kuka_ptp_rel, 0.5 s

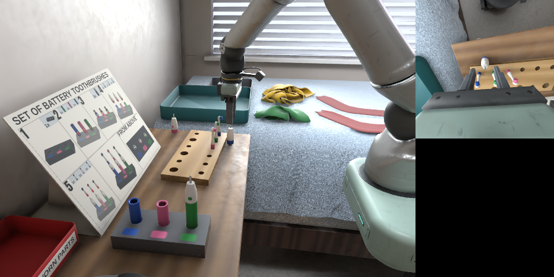R joints -6 33 -45 108 30 51 131, 466 -234 101, 0 0 -100, 8 100 0, 42. Torso joints 469. Base. Camera 386 698 467, 15 -89 -43, -99 -16 -1

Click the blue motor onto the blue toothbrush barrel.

PTP_REL {A1 2.84, A2 4.21, A3 3.66, A4 1.72, A5 4.23, A6 -5.41, A7 -3.32}
